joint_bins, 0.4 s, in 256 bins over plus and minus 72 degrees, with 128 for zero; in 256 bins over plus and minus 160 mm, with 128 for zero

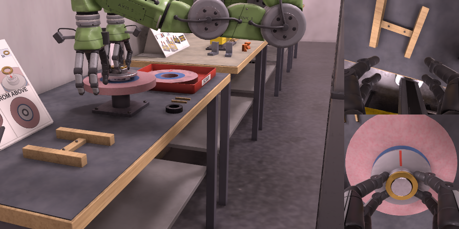R joints -20 35 43 26 132 132 62, 622 2 149, -1 0 -100, -1 100 0, 40, tips 18 -28 146, 18 28 146, -18 28 146, -18 -28 146. L joints 17 -6 90 29 119 149 -151, 515 327 180, 0 0 -100, 29 -96 0, 80, tips 18 48 147, 18 -48 147, -18 -48 147, -18 48 147. Torso joints 760. Base. Camera -48 1185 439, 35 -88 -33, -93 -37 -2

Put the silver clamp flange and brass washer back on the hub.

128 128 127 129 129 127 129 51 128 128 128 128 128 128 128 128 128 128 128 128 128 128 128 128 128 128 128 161 128 128 128 128 128 128 128 128 128 128 128 128 128 128 128 128
